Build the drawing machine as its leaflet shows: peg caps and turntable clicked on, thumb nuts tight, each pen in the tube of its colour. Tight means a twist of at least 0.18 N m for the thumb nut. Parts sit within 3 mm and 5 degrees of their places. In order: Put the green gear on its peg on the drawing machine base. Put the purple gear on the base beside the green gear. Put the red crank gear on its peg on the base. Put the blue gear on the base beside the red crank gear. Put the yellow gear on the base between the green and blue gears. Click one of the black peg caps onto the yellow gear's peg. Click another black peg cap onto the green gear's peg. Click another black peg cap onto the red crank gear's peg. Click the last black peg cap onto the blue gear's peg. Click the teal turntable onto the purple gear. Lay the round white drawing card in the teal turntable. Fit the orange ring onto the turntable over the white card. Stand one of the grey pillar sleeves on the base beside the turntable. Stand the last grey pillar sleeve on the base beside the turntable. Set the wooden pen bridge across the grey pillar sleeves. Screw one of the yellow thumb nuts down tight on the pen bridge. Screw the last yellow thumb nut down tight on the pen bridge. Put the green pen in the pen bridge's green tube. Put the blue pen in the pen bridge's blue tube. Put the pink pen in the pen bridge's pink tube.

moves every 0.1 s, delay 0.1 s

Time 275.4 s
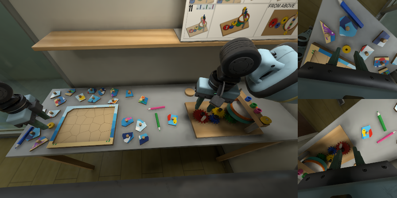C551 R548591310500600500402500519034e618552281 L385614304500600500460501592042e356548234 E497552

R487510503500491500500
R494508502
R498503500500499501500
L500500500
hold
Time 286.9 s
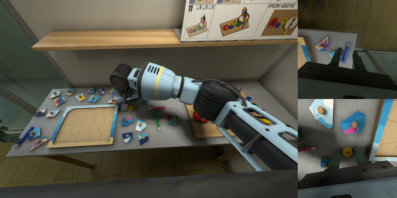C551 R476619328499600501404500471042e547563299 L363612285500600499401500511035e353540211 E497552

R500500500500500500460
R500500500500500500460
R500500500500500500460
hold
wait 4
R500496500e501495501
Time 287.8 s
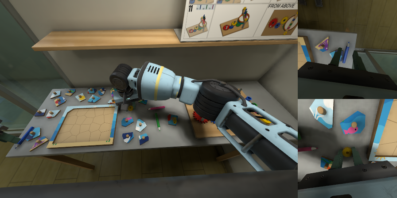C551 R476619328499600501404500471028e547563299 L363612285500600499401500511035e353540211 E497552

R502491500e503493502
R510486501e510492504
R521483502499501500500
R534482503499502500500
R545484503500502500500
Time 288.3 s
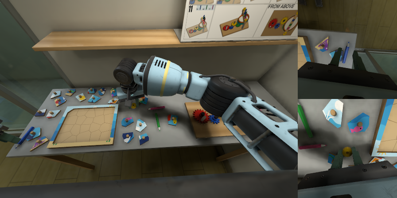C551 R487611329499600501404500473028e557560301 L363613285500600499401500511035e354540211 E497552

R550487503500503500500
R550487503499503500500e547493499
R550487503499503499500
R549487503
R550488503500502500500
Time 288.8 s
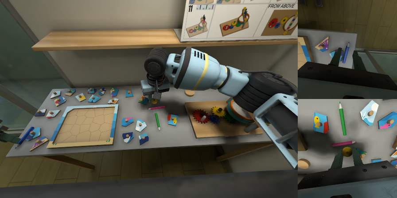C551 R512604330500600502403500477028e582557299 L363612285500600499401500511035e353540211 E497552

R550488503500503500500
R551488503499503500500e541491486
R550487503499503500500
R550487503500503500500
R550487503500503500500
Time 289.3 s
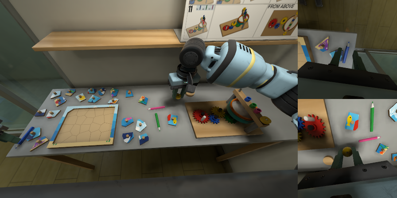C551 R542597332499600502402499483028e605553291 L363613285500600499401500511035e353540211 E497552

R550487504
R550487503500502499500
R550487503500503499500e528489479
R551487503500503500500
R550487503500503500500
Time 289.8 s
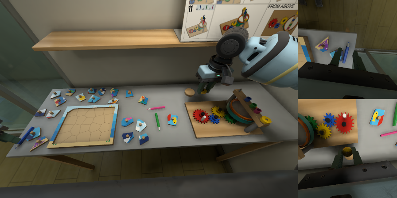C551 R570590333499600502401499487028e621549279 L363613285500600499401500511035e353540211 E497552

R550487504500503500500
R550487504500503500500
R550488503499503500500
R549488503500503499500
R546490503500502499500e512491484
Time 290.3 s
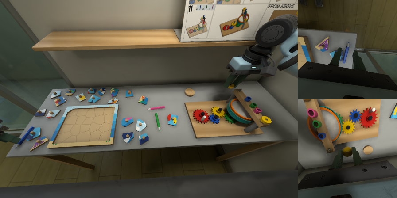C551 R594583335499600502400499492028e630546268 L363613285500600499401500511035e353540211 E497552

R536495502500502500500
R525500501
R513502501
R504501500500500499500
hold
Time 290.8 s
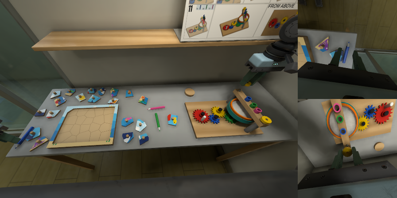C551 R606582335499600502400499494028e633544264 L363612285500600499401500511035e353540211 E497552

R499500500
hold
hold
R500501500
R501503500501500501500
R501504500
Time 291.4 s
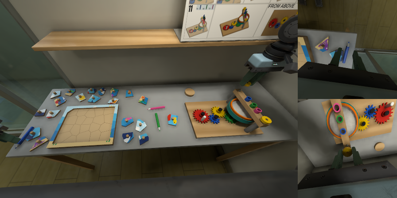C551 R606583335499600502400499494028e633544264 L363612285500600499401500511035e353540211 E497552

R501505500
R500505500
R500505500
R500505500
R500506500
